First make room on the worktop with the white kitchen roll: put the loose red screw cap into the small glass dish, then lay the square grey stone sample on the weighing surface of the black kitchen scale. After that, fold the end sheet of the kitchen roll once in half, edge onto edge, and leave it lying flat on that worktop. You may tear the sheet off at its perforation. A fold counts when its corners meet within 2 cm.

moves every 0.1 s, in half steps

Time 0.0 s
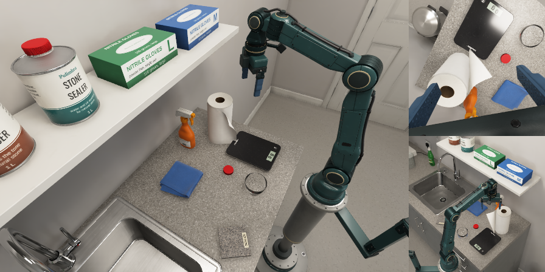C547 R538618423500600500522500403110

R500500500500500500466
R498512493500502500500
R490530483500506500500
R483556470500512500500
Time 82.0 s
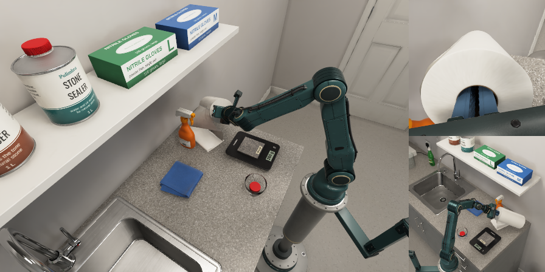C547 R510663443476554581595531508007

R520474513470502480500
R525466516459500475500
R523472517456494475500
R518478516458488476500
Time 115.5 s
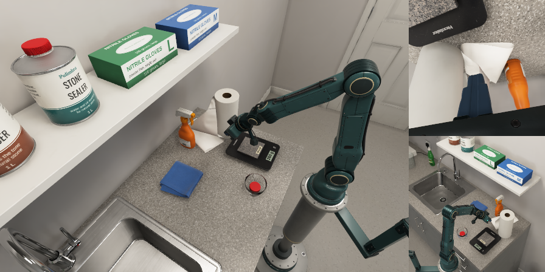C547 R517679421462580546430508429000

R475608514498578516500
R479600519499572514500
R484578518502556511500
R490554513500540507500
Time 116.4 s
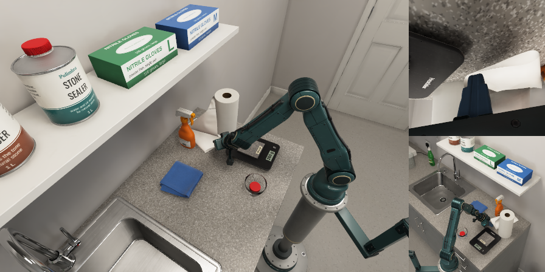C547 R513700424482578560404500471000

R482494494502486501500
R461490486502470501500
R434488478503452502500
R419488475505444504500
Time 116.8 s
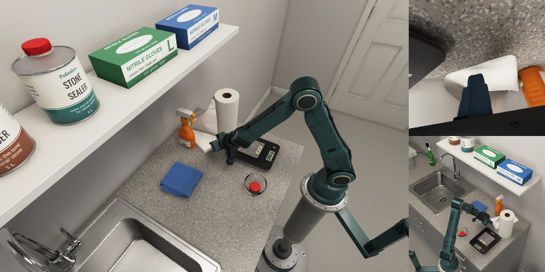C547 R504698422469576556413500451000

R418496479503458502500
R430508488
R454520495
R477528498
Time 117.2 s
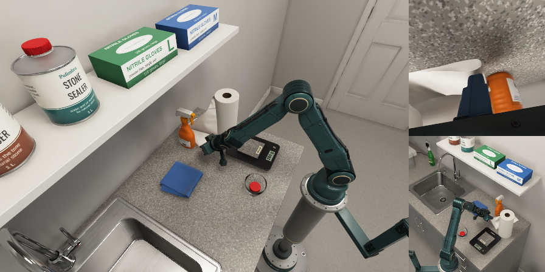C547 R492700420461576552420500440000

R496532499
R498530499
R502520501
R500506500
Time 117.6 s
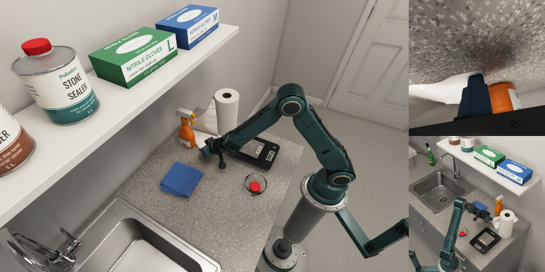C547 R492704420461575552420500440000

R502488501
R499474502
R490466513
R482468524
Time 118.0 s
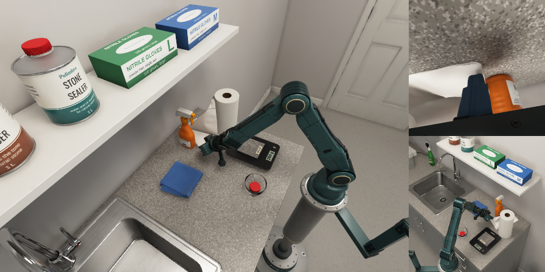C547 R491700421461576552420500440000

R476480532
R479490529
R486498519
hold
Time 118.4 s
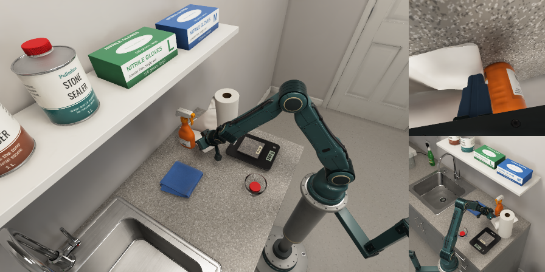C547 R488698426461576552420500440000

hold
hold
R494504511502488501500
R490510520502476501500
R493520522500478500500
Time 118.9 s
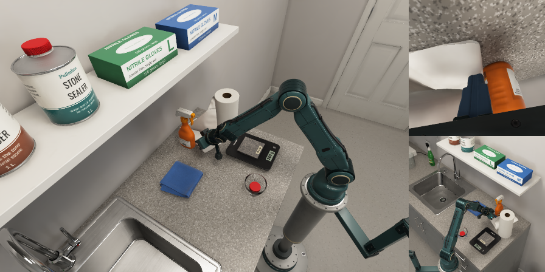C547 R487699428457575550424500435000

R496526512
R498528503
R499526502
R500518500
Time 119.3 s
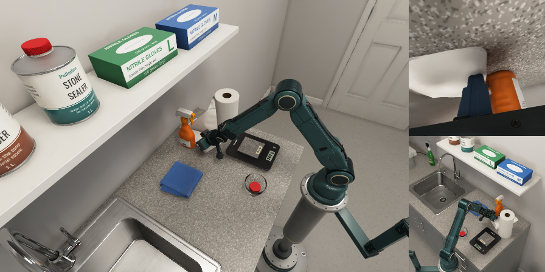C547 R486703429455575548428500431000

R501506498
R501488498
R504472498
R513460490500502500500
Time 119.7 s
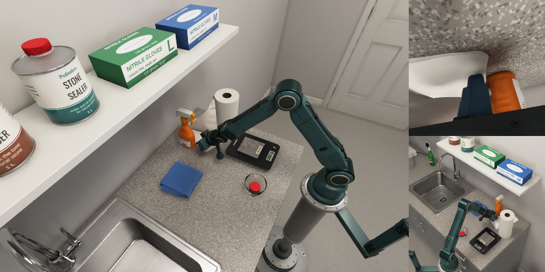C547 R486702429455575548428500431000

R525456479500508500540
R544456461500516500540
R562454449498522499540
R577454443494524495540
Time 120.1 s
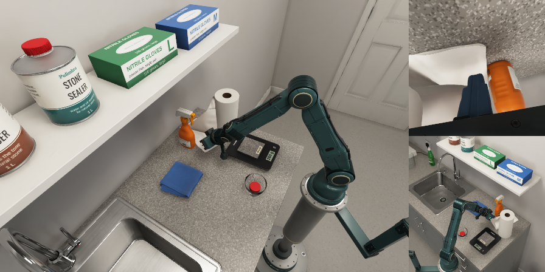C547 R494694423459576551422500437000

R585456446487522490540
R583462452484518488540
R577464457484516488540
R561472465487512490540
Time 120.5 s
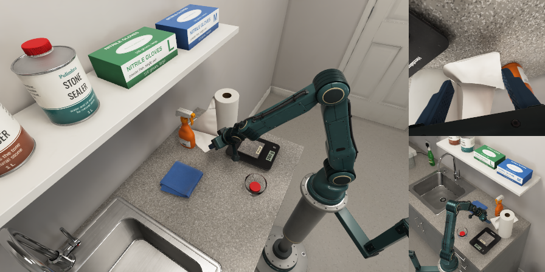C547 R509686413470582549415500448080

R541482475492510494530
R522492487495506496500
hold
hold
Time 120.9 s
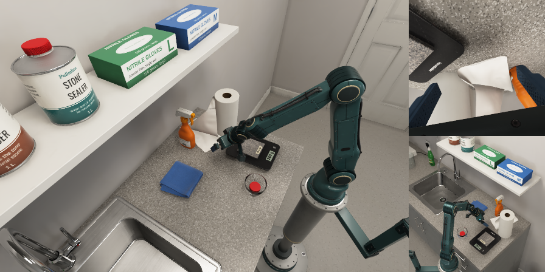C547 R515683409474585547412500452110

hold
hold
hold
hold
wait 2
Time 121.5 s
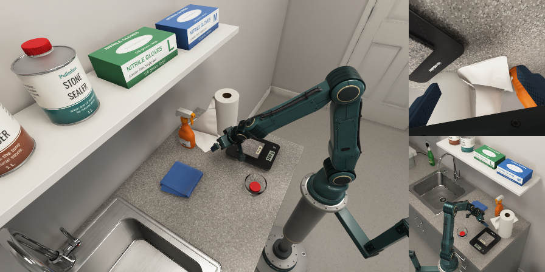C547 R514683409474585546412500452110

hold
hold
hold
hold
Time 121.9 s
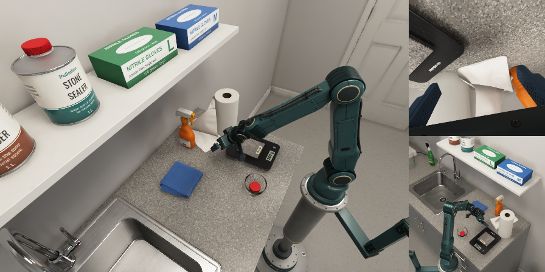C547 R514683409474585546412500452110

hold
hold
hold
hold
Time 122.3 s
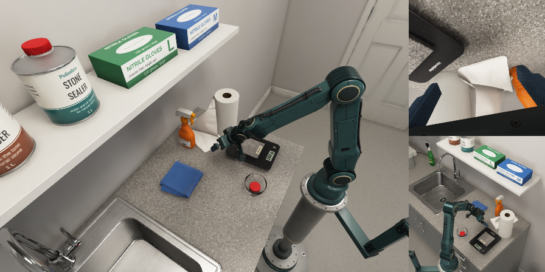C547 R514683409474585546412500452110

done
